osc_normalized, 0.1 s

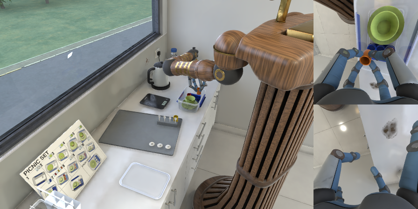R 695 -539 168, -1 2 -100, 85 -53 -2, 53, tips 0 -37 179, 146 0 158, 0 36 179, -146 0 157. L 620 -167 132, -30 -10 -95, 25 95 -18, 30, tips 0 24 179, 24 0 179, 0 -25 178, -25 0 179. Base. Camera -478 1032 1102, 67 -47 -57, -59 -81 -2

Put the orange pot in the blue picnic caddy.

[0.000, 0.000, 0.000, 0.000, 0.000, 0.000, 0.45, 0.000, 0.000, 0.000, 0.000, 0.000, 0.000, 0.000, 0.000, 0.000, 0.000, 0.000, 0.000, 0.000, -0.001, -0.081, 0.000, 0.000, 0.000, 0.84, 0.000, 0.000, 0.000, 0.000, 0.000, 0.000, 0.000, 0.000, 0.000, 0.000, 0.000, 0.000, 0.000, 0.000, 0.000]
